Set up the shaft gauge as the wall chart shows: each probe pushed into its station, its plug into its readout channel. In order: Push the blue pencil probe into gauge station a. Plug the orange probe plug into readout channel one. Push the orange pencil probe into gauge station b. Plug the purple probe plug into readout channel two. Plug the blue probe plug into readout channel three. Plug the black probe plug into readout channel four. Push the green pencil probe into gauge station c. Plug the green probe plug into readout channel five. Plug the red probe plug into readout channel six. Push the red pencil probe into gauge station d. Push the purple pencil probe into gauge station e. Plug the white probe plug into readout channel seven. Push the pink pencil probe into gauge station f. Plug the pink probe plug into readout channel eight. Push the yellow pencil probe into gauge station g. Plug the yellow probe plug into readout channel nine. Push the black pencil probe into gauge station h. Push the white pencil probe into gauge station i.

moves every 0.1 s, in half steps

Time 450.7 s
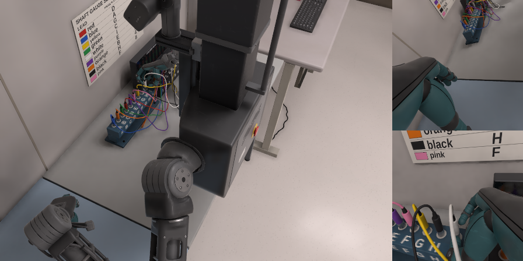C549 R452764538471577443410498543012t518527607i518566608m506544574r490540566e565759519 L423731361500600500525500403096t515512623i521394624m504394625r487393622e488737305

R517456533503498499500
R517442533503494499500
R511428515507486499500
R502424490510480496500
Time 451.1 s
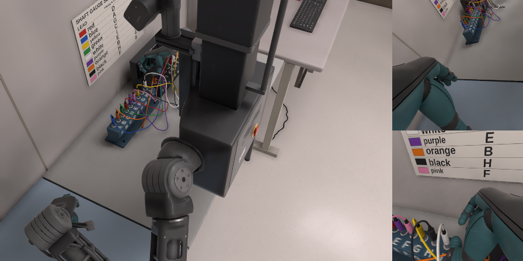C549 R456750544476579444407497536012t518527607i517566608m506544574r490540566e564754527 L423731361500600500525500403096t515512623i521394624m504394625r487393622e488737305

R485442462513476494500
R472464440512476496500
R464484428512476496500
R461498426512476496500
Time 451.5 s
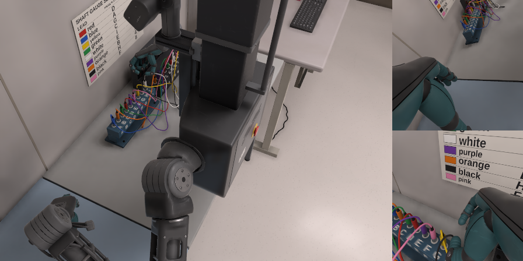C549 R450743530489585449402498518012t518527607i517566608m506544574r490540566e557749536 L423731361500600500525500403096t515512623i521394624m504394625r487393622e488737305

R461508431510480497500
R467514437508486497500
R477522454503492499500
R487526473
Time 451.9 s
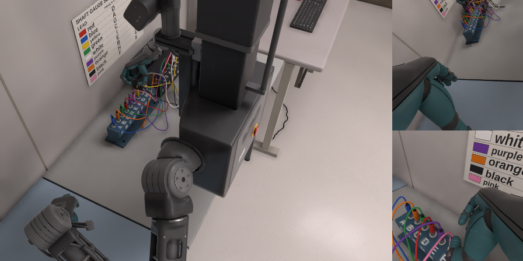C549 R443747519495588452400499509012t518527607i517566608m506544574r490540566e549749538 L423731361500600500525500403096t515512623i521394624m504394625r487393622e488737305

R496518490
R499506497
hold
hold
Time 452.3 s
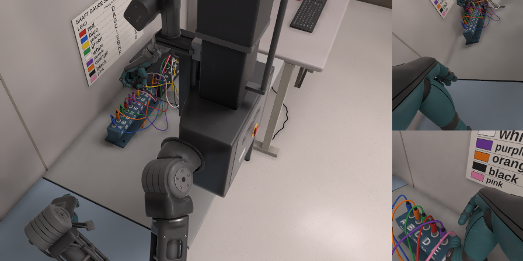C549 R443749518495588452400499509012t518527607i517566608m506544574r490540566e549750537 L423731361500600500525500403096t515512623i521394624m504394625r487393622e488737305

R500514500
R497528501
R496536499
R497536497e507512483
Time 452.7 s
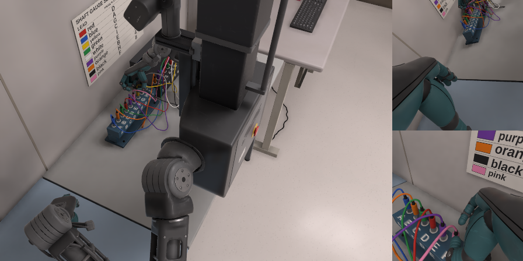C549 R443755518495588452400499509012t518527607i517566608m506544574r490540566e551751536 L423731361500600500525500403096t515512623i521394624m504394625r487393622e488737305

R498530495
R498522495
R499512497
hold
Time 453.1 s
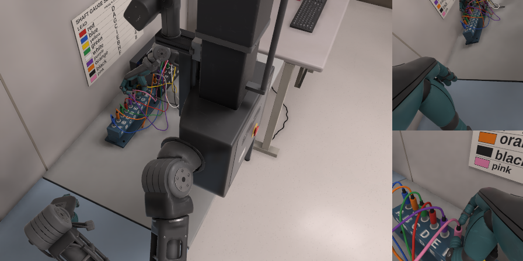C549 R442759517495588452400499509012t518527607i517566608m506544574r490540566e552753533 L423731361500600500525500403096t515512623i521394624m504394625r487393622e488737305

hold
R500500500t500505500i501495500
hold
Ri501495500
Ri500495500
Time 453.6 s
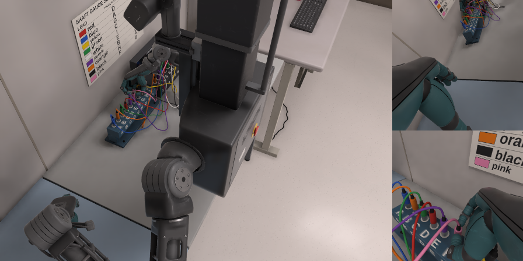C549 R442759517495588452400499509006t518532607i519561608m506544574r490540566e552753533 L423731361500600500525500403096t515512623i521394624m504394625r487393622e488737305

Rt500502499i500495500
Rt500502500i500495500
R500500500t500503500i500501500
Rt500505498i501494497m500500499r500500499
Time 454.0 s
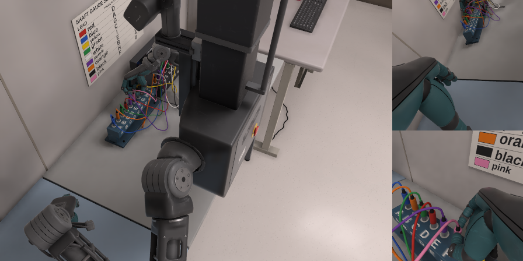C549 R442759517495588452400499509002t518534607i518559608m506544574r490540566e551753533 L423731361500600500525500403096t515512623i521394624m504394625r487393622e488737305

Rt501511494i502488493m500500497r500500497
Rt502515491i504483490
Rt501514492i503485491m500500497r500500497
Rt501509495i502489494m500500497r500500497
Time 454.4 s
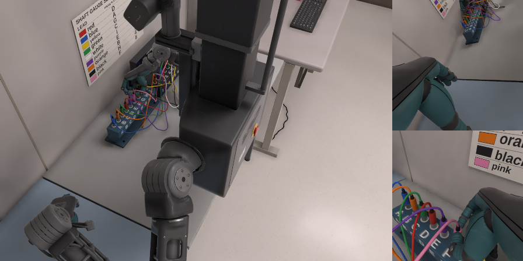C549 R442759517495588452400499509001t518534607i518557608m506544571r490540563e551753533 L423731361500600500525500403096t515512623i521394624m504394625r487393622e488737305

Rt501507496i502492496m500500497
Rm500500497r500500497
Rm500500497
Rm500500497r500501497
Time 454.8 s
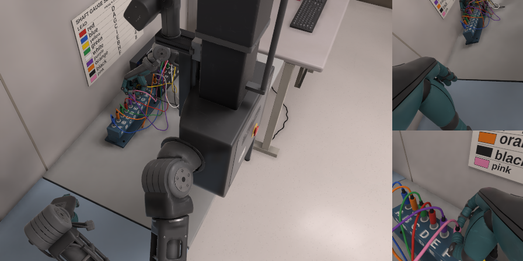C549 R442759517495588452400499510001t518534606i520557608m507544566r490540559e551753533 L423731361500600500525500403096t515512623i521394624m504394625r487393622e488737305

hold
Ri500491495m500500497r500501498
R500502500t501508496i501490495m500501498r500501498
R502506501t501509496m500501498r500501499
R503508499t501508496r500502499
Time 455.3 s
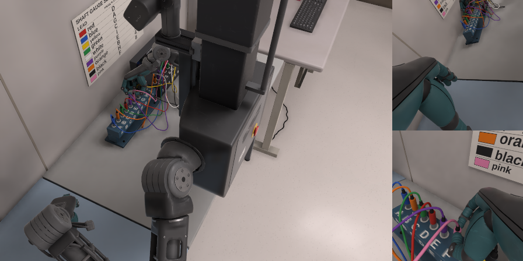C549 R442759517494588452400499509002t518534606i519557608m507545564r490542556e552753533 L423731361500600500525500403096t515512623i521394624m504394625r487393622e488737305

R503510499t500510495i501489494
R503512499t501512494i502488493
R503514499t501514493i503486492
Rt501515492i503485491
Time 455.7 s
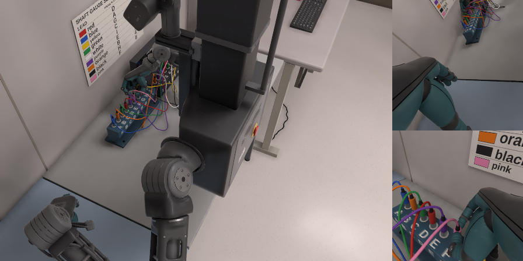C549 R442759518494588452400498509002t519534606i518557608m507545563r490543556e552753533 L423731361500600500525500403096t515512623i521394624m504394625r487393622e488737305

Rt501517491i504484490
hold
Ri503484490
R505514498
R505516498
R505520498
R505526498
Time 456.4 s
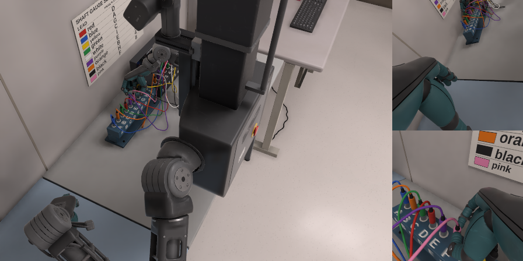C549 R442760518494588452400498509002t519534606i519557608m507545562r490543556e552753533 L423731361500600500525500403096t515512623i521394624m504394625r487393622e488737305

R505530498
R506530496
R505528493
R505526493
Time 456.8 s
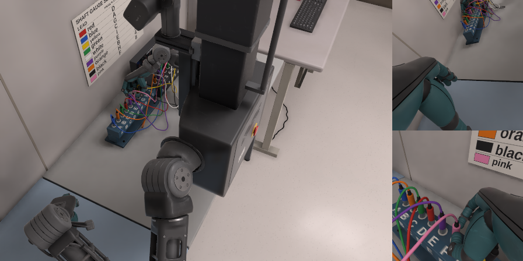C549 R442762518494588452400498509002t519534606i519557607m507546562r490543556e553753532 L423731361500600500525500403096t515512623i521394624m504394625r487393622e488737305

hold
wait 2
R507516494
R507512494
R507508494t500512494i502489494m500498503r500499502
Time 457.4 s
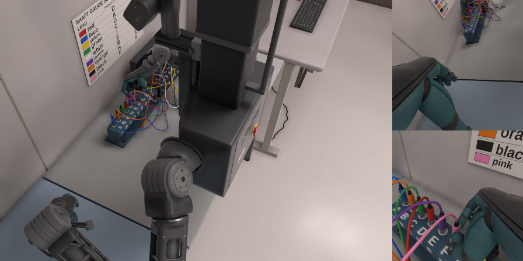C549 R442762518494588452400499509002t519534606i519557607m507546562r490543556e553753533 L423731361500600500525500403096t515512623i521394624m504394625r487393622e488737305

R507502494t499503498i500500498m500498507r500497506
R506488496t499496501i499507500m500499508r500498506
R507472499500500500500t500496500i498506500m499499511r500498507
R508448501t500492502i497509500r500499505
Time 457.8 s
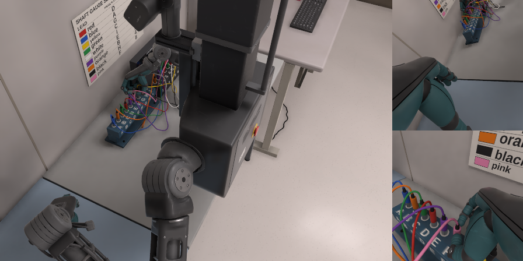C549 R443757518495588452400499509007t518531607i519563608m506544572r490540564e552753534 L423731361500600500525500403096t515512623i521394624m504394625r487393622e488737305

R509428506t500496500i498505500m500499505
R522418515i499502500
R541418523t500499499i500501500m500499500
R563442542498504499500m500500499e535484510
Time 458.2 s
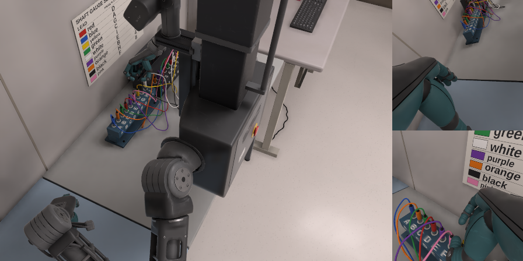C549 R450739522494588453400499510012t518527606i517567608m506543575r490540566e551748539 L423731361500600500525500403096t515512623i521394624m504394625r487393622e488737305

R575472560496508500500t499497500i499503500e558496489
R582490565494510500500t499497500e566504475
R584496570494512500500t499496500i499504500e561508466
R583498572494512500500i500502500e553512463
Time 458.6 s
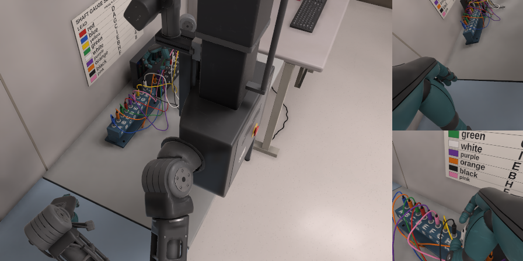C549 R465737534490586450402499517017t517524606i517570608m506543574r490540566e565748535 L423731361500600500525500403096t515512623i521394624m504394625r487393622e489737305

R583498572494512500500t500496500i500503500
R583498572495514502500t500497500
R583498572495514502500t499496500i499504500
R583500572494512500500
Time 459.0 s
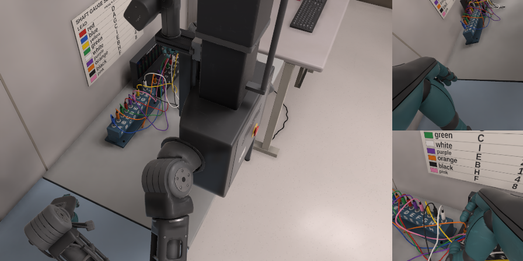C549 R483736550483584448404498527023t516520606i517574608m506543574r490540566e573750527 L423731361500600500525500403096t515512623i521394624m504394625r487393622e488737305

R581498571494512500500t499496501i499504500
R583498572494512500500e533486494
R582500569494512500500t500496502i500503501e542476497
R575498565496512500500e532480500
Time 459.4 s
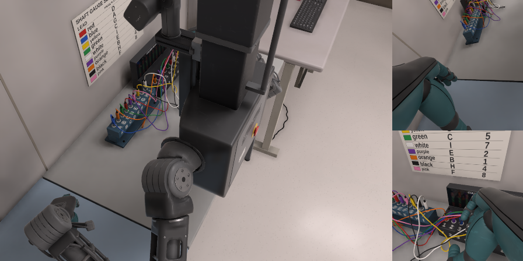C549 R503735567477581445407499538031t516515608i516578608m506543574r490540566e580748525 L423731361500600500525500403096t515512623i521394624m504394625r487393622e488737305

R566498556496510500500t500498502i500502502e527480502
R549498543496508500500i499502502e522482504
R537498532498506499500i499501501
R519500516
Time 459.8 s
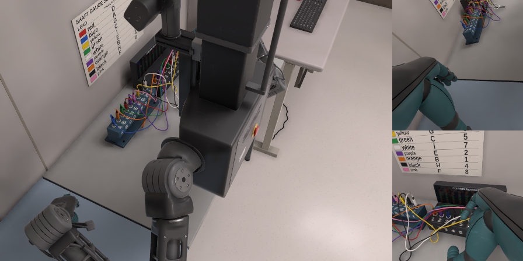C549 R513734575473579445410499543033t516514609i515581610m506543574r490540566e584744526 L423731361500600500525500403096t515512623i521394624m504394625r487393622e488738305

hold
R500502500
hold
hold
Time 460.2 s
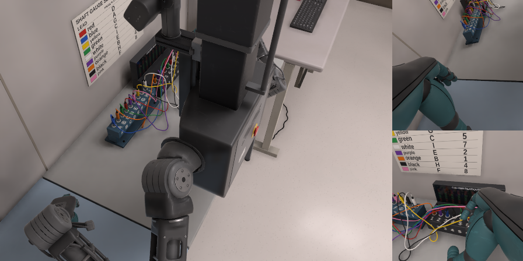C549 R514734575474579445410499543033t516514609i515580610m506543574r490540566e584744526 L423731361500600500525500403096t515512623i521394624m504394625r487393622e488738305

hold
hold
hold
hold
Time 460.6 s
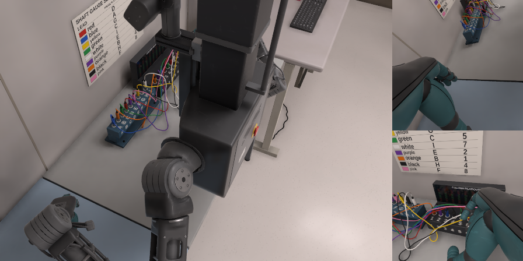C549 R514734575474579445410499543033t516514609i515580610m506543574r490540566e584744526 L423731361500600500525500403096t515512623i521394624m504394625r487393622e488738305

done
